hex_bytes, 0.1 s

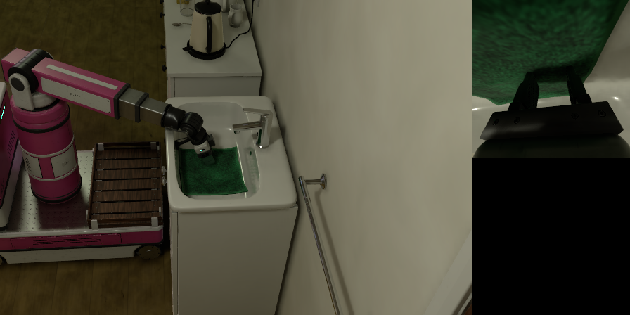R -1 1506 1595, 38 92 5, -14 0 99, 47. Camera 2227, 5 69 73, 100 -7 0

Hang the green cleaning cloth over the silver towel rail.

8008008008008008009B5
